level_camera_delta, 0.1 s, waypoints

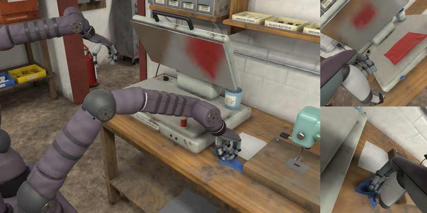R 251 727 905, 1 100 -3, 89 0 45, 0, tips -4 29 136, 18 27 132, 3 41 138, -13 44 137, -28 45 121. L -256 480 1266, 1 100 0, -84 1 -55, 56, tips 15 -6 139, 21 -77 140, 4 -77 140, -13 -78 136, -27 -81 121. Camera 1498, 0 49 87, 100 0 0

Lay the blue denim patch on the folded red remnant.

R491513530503503502500t521525493i499499499m502492498r501494497l500500500 L501501501500500500501t500500500m500500500r500501500l500500500
